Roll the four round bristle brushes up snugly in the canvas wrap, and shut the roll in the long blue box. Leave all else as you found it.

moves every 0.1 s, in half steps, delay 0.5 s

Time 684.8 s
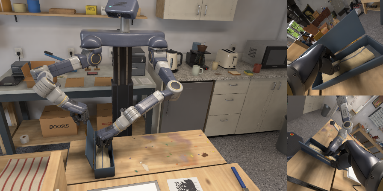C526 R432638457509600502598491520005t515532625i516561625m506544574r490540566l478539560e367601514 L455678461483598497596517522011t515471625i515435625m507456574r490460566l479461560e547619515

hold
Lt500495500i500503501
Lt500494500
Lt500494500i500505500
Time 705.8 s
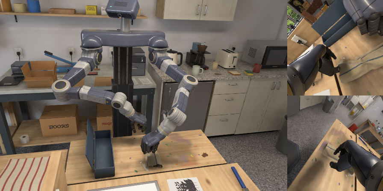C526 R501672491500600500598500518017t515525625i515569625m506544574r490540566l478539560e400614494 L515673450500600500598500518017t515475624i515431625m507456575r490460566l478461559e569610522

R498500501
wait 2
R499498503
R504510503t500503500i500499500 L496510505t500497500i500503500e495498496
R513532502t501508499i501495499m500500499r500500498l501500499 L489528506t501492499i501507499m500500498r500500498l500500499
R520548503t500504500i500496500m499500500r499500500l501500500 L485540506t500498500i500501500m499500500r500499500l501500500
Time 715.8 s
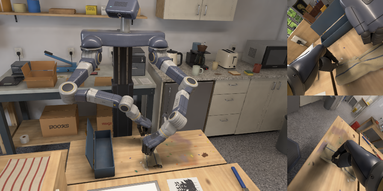C526 R508678491495600499598505518000t514540624i517551626m507544568r490541561l478540555e409616492 L514678452495600499598505518000t514461625i517450625m506457574r490460566l479461559e570614524

hold
Rl501500500
Rr500500499
Rm500500499l500500499
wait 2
Rt500505498
Ri500501500
hold
Ri501501500
hold
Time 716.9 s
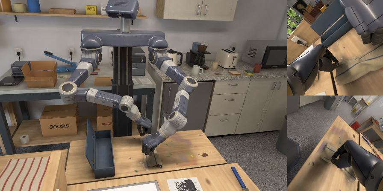C526 R508678491495600499598505518000t514539623i519549625m507544568r490541561l479540555e409616492 L514678452495600499598505518000t514462625i517450625m506457574r490460566l479461559e570614524

hold
hold
Ri500502500
hold
Rt501504499
hold
hold
Rt500504498i500502500
Ri500502500
Ri500502500 Lt501496499
Ri500502500
Ri500502500
Ri500502500
Ri500502500
Ri500502500
Ri500502500
Ri500502500
Ri500502500
Ri500502500
Ri500502500
Ri500502500
Ri500502500
Ri500502500
Ri500502500
Ri500502500
Ri500502500
Ri500502500
Ri500502500 Li500499500
hold
hold
Lt500497499i500498500
hold
hold
hold
hold
hold
hold
hold
Rt500505499
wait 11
Rt500504499
Ri500502500
Ri500502500
Rt500504498i500502500
Ri500502500
Ri500502500
Ri500502500
Ri500502500
Ri500502500
Ri500502500
Ri500502500
Ri500502500
Ri500502500
Ri500502500
Ri500502500
hold
hold
hold
hold
hold
hold
hold
hold
hold
Ri500501500
hold
hold
hold
Ri500502500
Ri500502500
Ri500502500
Ri500502500
Ri500502500
Ri500502500
Ri500502500
Ri500502500
Ri500502500
Ri500502500
Ri500502500
Ri500502500
Ri500502500
Ri500502500
Ri500502500
Ri500502500
Ri500502500
Ri500502500
Ri500502500
Ri500502500
Ri500502500
Ri500502500
Ri500502500
Ri500502500
Ri500502500
Ri500502500
Ri500502500
Ri500502500
Ri500502500
Ri500502500
Ri500502500
Ri500502500
Ri500502500
Ri500502500
Ri500502500
Ri500502500
Ri500502500
Ri500502500
Ri500502500
Ri500502500
R497486504i500502500 L498496505
R495460503i500502500e494476492 L499490512t500499499i499495501
R479442502i500502500e478468493 L499486519500494500500t501503499i499491501
R451440506i500502500e452470503 L498488522500484500500t500506499i498488501
R428444509e431476514 L498492522500476500500t501504500i499491501
R414446509e422476523 L497496520502468499500t500505500i499493499
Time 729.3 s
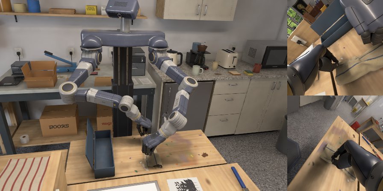C526 R508678491495600499598505518000t514538623i519549625m507544568r490541561l479540555e409616492 L515678452495600499598505518000t514462625i517450625m506457574r490460566l479461559e570614524

R411450506t500503499i500503500e419476531 L496500518502464499500
R409456503t500500499i499506501m500500502r500500502l500500502 L495502516499464498500
R407464499t500494500i499511502m500500505r500498503l500499504 L497502515500464500500
R405474496t500493500i498516502m500500506r500498504 L499502514502464499500
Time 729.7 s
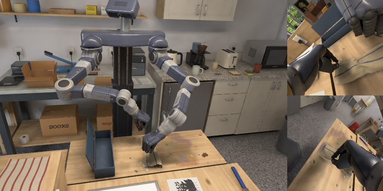C526 R501666492495600499598505518000t514538623i519549625m507544568r490541561l479540555e399609493 L515676455495600499596505526000t515465624i516443627m506457574r490460566l479461559e576613529

R401478493t500492501i497517502r500499503e431490561 L499504514502464499500i499499500e516474505
R401480493t501496501i498512501e434484564 L496504514502462499500
R420484495i499507500r500501501 L497504515502462499500i500499500
R461492498t501501500i499504499 L497504515500464500500i500499500
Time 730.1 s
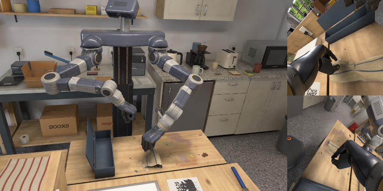C526 R484657493495600498598505518000t514538623i519549625m507544568r490541561l478540555e385605499 L514676458496600498588504548006t515468624i516439626m506456574r490460566l479461559e581612533

Rt500502500i499503499 L499504514500464500500t500501500
Ri499503499 L500504513503462501500i500499500
Ri499503499 L500504513502462499500i500499500
Ri499503499 L498504513502462499500e490532507
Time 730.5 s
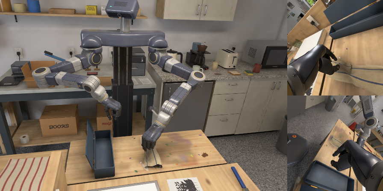C526 R463652491495600499598505518007t514530623i516562628m507544574r490540565l478539559e369603513 L514677461497600498571503570006t515469624i515438626m506456574r490460566l479461559e585607535

Ri499503499 L496504514500462500500i499499500e487534505
Ri500504499 L496504514500464500500
Rt501501500i500504499 L498504513502464499500t500501500i499499500
Ri500500498 L499504512501464497500i500499500
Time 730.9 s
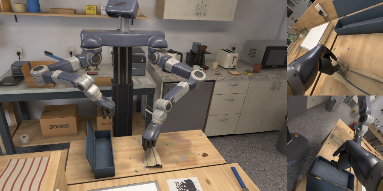C526 R458651491495600499598505518006t514532624i516561628m507544574r490540566l478539559e366603516 L513678464498600499550502587007t515469624i515437626m506456574r490460566l479461559e585608537

L499504512501464497500i500498500
Rt500501501i500498499 L498504513502462499500
L499508514502466499500i500499500e475522491
L498516513499472498500e477518492
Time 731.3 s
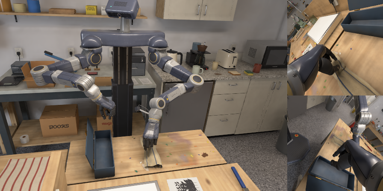C526 R457651491495600499598505518005t514532624i515561628m507544574r490540566l478539559e366603516 L512679466498600499524502597008t515469624i515437625m506456574r490460566l479461559e583616539

L499524507499482498500
L500528504502492499500
L501530502
L499530503
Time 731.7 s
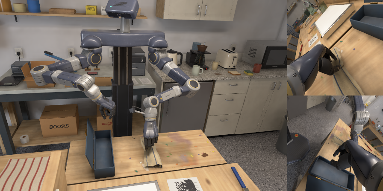C526 R458651491495600499598505518004t515533624i515561626m507544574r490540566l478539559e366603516 L512680468499600500496500600009t515470624i515435625m506456574r490460566l479461559e578623538

L501524502
hold
Li500501500
hold
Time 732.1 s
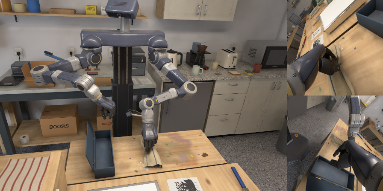C526 R457651491495600499598505518003t515533625i516560625m507544574r490540566l478539559e366603516 L512685470500600500481500598010t515470624i515435625m506456574r490460566l479461559e574627538

Lt500496500i500505500
Li500505500
Li500505500
Lt501497500i501506500
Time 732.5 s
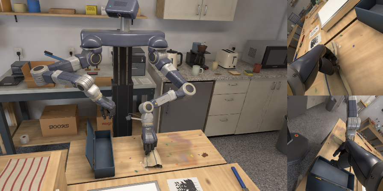C526 R458651491495600499598505518003t515533625i516560625m507544574r490540566l478539559e366603516 L512690470500600500481500598009t515470624i515435625m506456574r490460566l479461559e573629539

L500500504t500497501
Li501506500
Lt500496500i501506499
Lt500494499i501506499
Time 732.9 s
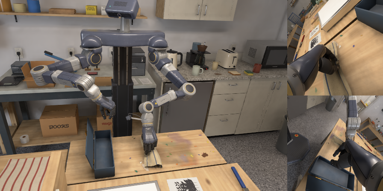C526 R458651491495600499598505518003t515533625i516560625m507544574r490540566l478539559e366603516 L512690470500600500481500598004t515467624i515440626m506456574r490460566l479461559e573629539

Lt500494500i501505499
Li500504499
Lt500493500i501505499
Lt500491499i501506498
